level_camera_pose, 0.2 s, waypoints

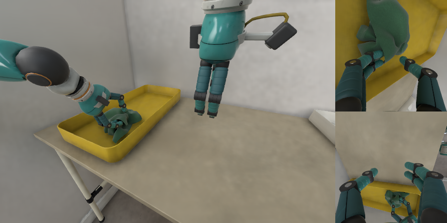R 93 99 239, 11 97 23, -42 26 -87, 59, tips 0 -38 145, 12 37 146, -12 37 146. L -172 220 373, 27 79 55, 35 -62 71, 36, tips 0 27 145, 12 -27 147, -12 -25 147. Base. Head 26 29. Camera 287, 0 48 88, 100 0 0
R523525310511597523458526413059t500500500i500500500m500500500 L457555343527579555535438571036t500500500i500500500m500500500 B500500500 E500500

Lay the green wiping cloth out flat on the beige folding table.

Rm500501500 L457556343527579555535438571018t500490500i500510500m500509500
